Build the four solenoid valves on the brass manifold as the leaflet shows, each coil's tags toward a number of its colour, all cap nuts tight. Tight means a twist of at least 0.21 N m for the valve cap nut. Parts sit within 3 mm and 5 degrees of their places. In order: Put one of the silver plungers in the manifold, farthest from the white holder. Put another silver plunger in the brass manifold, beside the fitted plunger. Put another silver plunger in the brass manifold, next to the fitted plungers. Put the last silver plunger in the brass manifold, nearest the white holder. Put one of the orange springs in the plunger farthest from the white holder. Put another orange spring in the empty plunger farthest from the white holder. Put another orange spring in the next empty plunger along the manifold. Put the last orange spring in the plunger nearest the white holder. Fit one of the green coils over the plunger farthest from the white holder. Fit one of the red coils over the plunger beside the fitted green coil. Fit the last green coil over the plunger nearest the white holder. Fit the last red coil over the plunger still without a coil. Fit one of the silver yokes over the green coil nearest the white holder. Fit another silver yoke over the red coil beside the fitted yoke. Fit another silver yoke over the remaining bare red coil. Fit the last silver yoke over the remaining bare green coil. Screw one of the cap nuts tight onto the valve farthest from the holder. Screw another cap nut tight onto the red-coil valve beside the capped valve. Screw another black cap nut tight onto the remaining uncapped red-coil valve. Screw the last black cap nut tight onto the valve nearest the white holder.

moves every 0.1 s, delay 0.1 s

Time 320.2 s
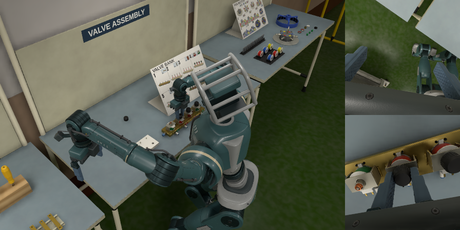C541 R509790580500600500586500552027e570741623 L426715427499600500538501593110e491681397

R500500500501559500500e500498500
R500500500501559500500
R500500500501560500500
R500500500500552500511
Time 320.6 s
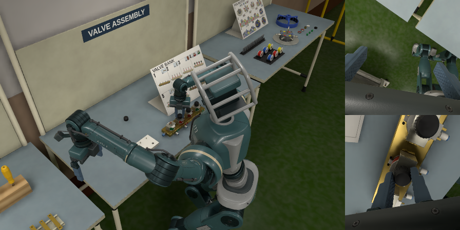C541 R509790580500600500597500477027e570741623 L426715427499600500538501593110e491681397

R500500500500510500500
R500500500500466500500
R500500500500444500500e499498500
R500501500500440500500
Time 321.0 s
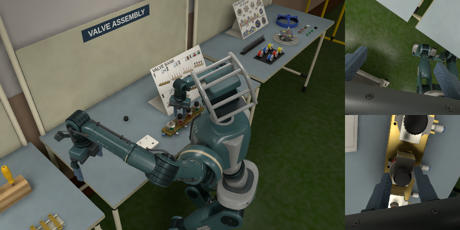C541 R509790580500600500600500492038e570741623 L426715427499600500538501593110e491681397

R500500500500440500500
R500500500499440500500
R500500500499440500500
R500500501500440500500e500498500
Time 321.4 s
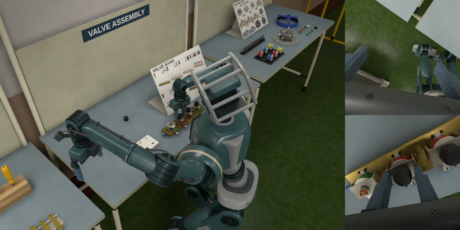C541 R509790580500600500568500573038e570741623 L426715427499600500538501593110e491681397

R500500500500440500500
R500500500500440500500
R500500500500440500500
R500500500500440500500
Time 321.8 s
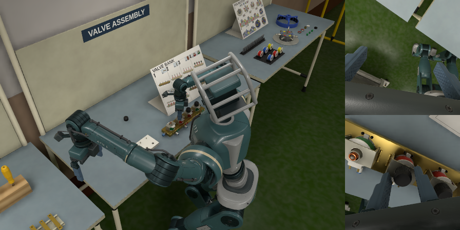C541 R509790580500600500496500600038e570741623 L426715427499600500538501593110e491681397

R500500500499440500500
R500500500499440500500e500497500
R500500500500440500500
R500500500500440500500
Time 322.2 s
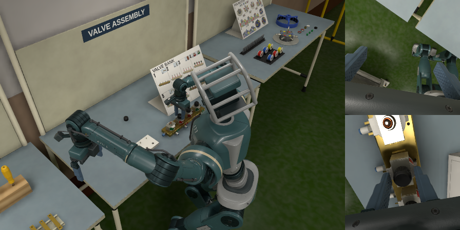C541 R509790580500600500413500550038e570741623 L426715427499600500538501593110e491681397

R500500500500440500500
R500500500499440500500
R500500500499440500500
R500500500500441500500e499498500
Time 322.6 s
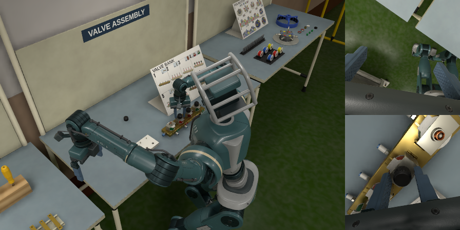C541 R509790580500600500404500473038e570741623 L426715427499600500538501593110e491681397

R500500500500441500500
R500500500499440500500
R500500500499440500500
R500500500499440501500
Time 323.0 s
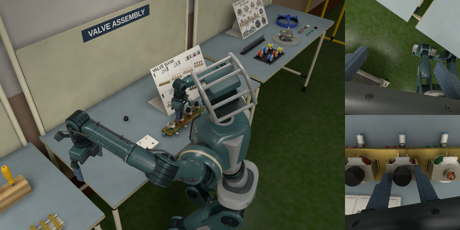C541 R509790580501600500460500408038e570741623 L426715427499600500538501593110e491681397

R500500500499440501500e502498500
R500500500500449500478
R500500500500490500500
R500500500500534500500
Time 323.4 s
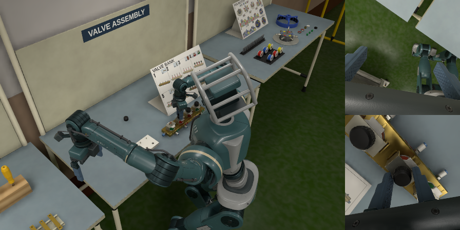C541 R509790580500600500534500406029e570741623 L426715427499600500538501593110e491681397

R500500500500556500500
R500500500501560500500
R500500500501560499500e499496501
R500500500500560500500
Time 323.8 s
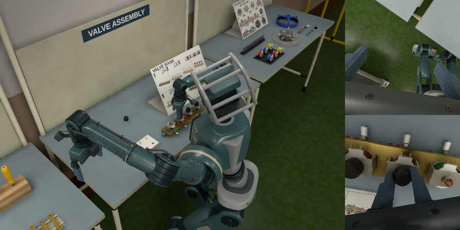C541 R509790580500600500446500416027e570741623 L426715427499600500538501593110e491681397

R500500500501560500500
R500500500501560500500
R500500499501560500500
R500500499500560499500
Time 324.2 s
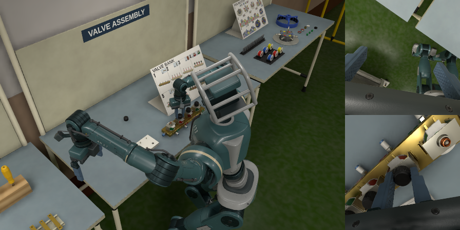C541 R509790580500600500401500489027e570741623 L426715427499600500538501593110e491681397

R500500499500561499500
R500500499500560499500
R500500499500560500500
R499500499501560500500e499496501
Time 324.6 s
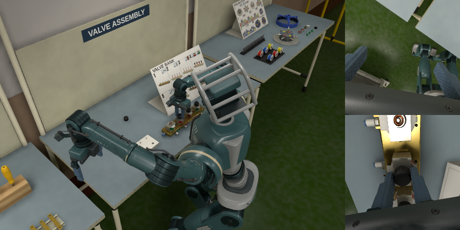C541 R509790580500600500430500572027e571742623 L426715427499600500538501593110e491681397

R499499500501560499500
R499499500500560500500
R499499500500560500500
R500499500501561500500
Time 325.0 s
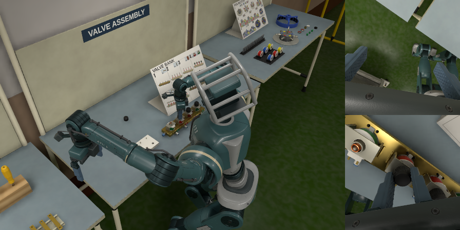C541 R509790580500600500511500599027e570741623 L426715427499600500538501593110e491681397

R500499500501561500500
R500500500500557500500
R500500500500536500500
R500500500501513500500
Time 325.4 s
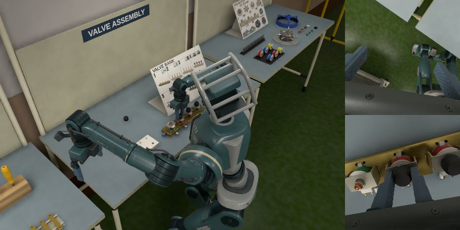C541 R509790580500600500574500567027e570741623 L426715427499600500538501593110e491681397

hold
R500500500500501500500
R500500500500502500500
R500500500500508500500
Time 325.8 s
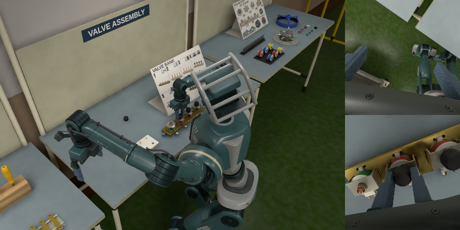C541 R509790580500600500577500564027e570741623 L426715427499600500538501593110e491681397

R500500500500512500500
R500500500500509500500
hold
R500500500500502500500
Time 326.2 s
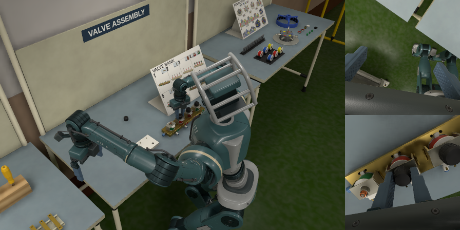C541 R509790580500600500584500555027e570741623 L426715427499600500538501593110e491681397

hold
hold
R500500500500523500500
R500500500501546500500
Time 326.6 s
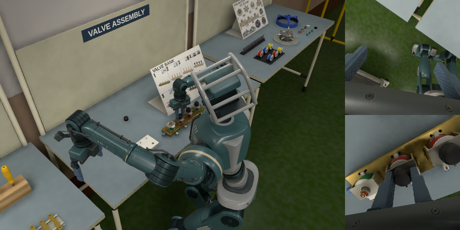C541 R509790580500600500590500543027e570741623 L426715427499600500538501593110e491681397

R500500500501554500500e499498500
R500500500500555500500
R500500500500556500500
R500500500500552499500
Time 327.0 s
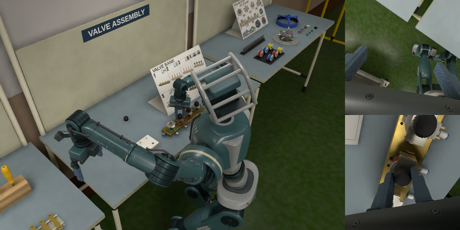C541 R509790580500600500597500474028e570741623 L426715427499600500538501593110e491681397

R500500500500533499500
R500500500500513500510
hold
hold
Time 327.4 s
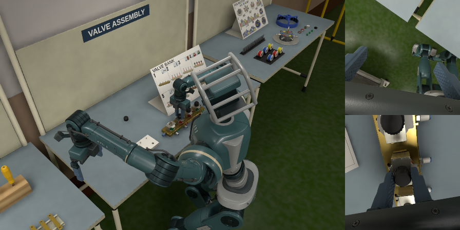C541 R509790580500600500579500438036e570741623 L426715427499600500538501593110e491681397

hold
R500498500
R500488500
R497480500500498500500
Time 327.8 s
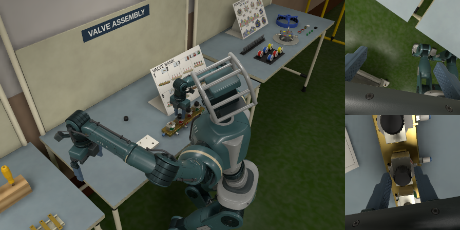C541 R509789580500600500579500438038e570741623 L426715427499600500538501593110e491681397

R484484502500490500500e483494500
R469493504500480500506
R459499506500466500500
R454503506500454500500
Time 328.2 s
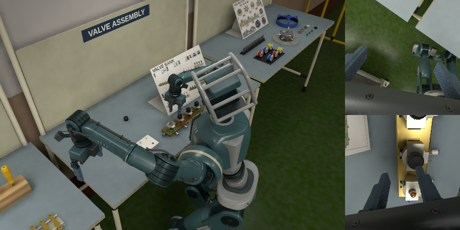C541 R498784581500600500593500465044e559740623 L426715427499600500538501593110e491681397

R452504506500449500500
R452504506500448500500
R452504507500448501500e464500489
R452504507499448501500e467499488
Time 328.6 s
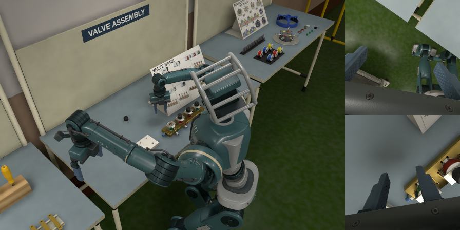C541 R477786584501600500592499540044e542742619 L426715427499600499538501593110e491681397

R452504507499448501500e465500485
R452505506500448501500e466500483
R451505506500447502500e464496480
R451504506500448501500
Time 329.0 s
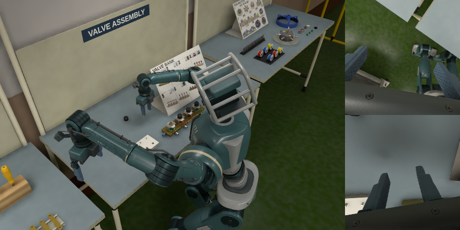C541 R456787587501600500537500593044e527741611 L426715427499600500538501593110e491681397

R451504507500450501500
R452505507500454501500
R454507506500469502500
R459509505500484502500
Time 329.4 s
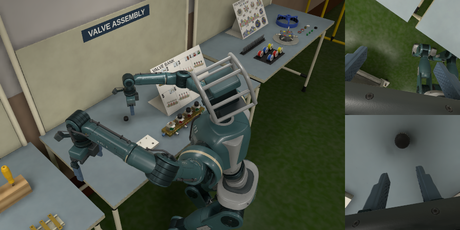C541 R436790590501600499474501597044e510740597 L426715427499600499538501593110e491681397

R472511504501493501500
R484512503
R492510502
R497506501
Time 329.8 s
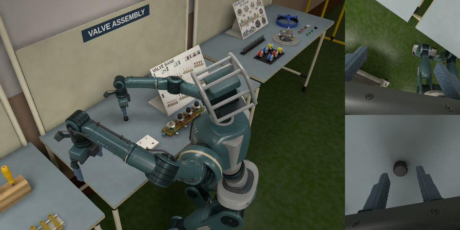C541 R428794591501600500468500595044e502741587 L426715427499600500538501593110e491681397

hold
hold
hold
R505504499500490501500
R509508497500480501500
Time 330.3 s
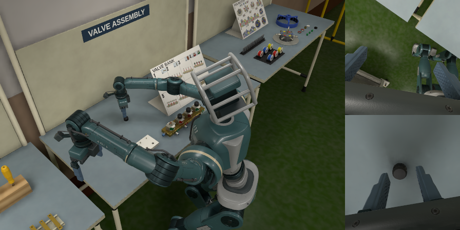C541 R428795591500600500467500594044e504742588 L426715427499600500538501593110e491681397

R507512498500485500500
R502513498
R500513499
R500512500500500500492
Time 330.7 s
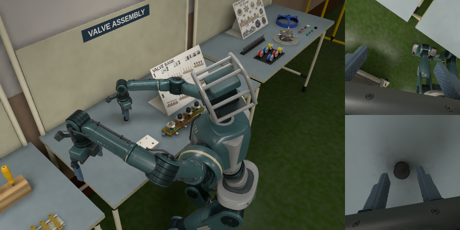C541 R430800590500600501451500587044e505745590 L425715427499600500538501593110e491681397

R500508500
R500504500500500500478
hold
hold
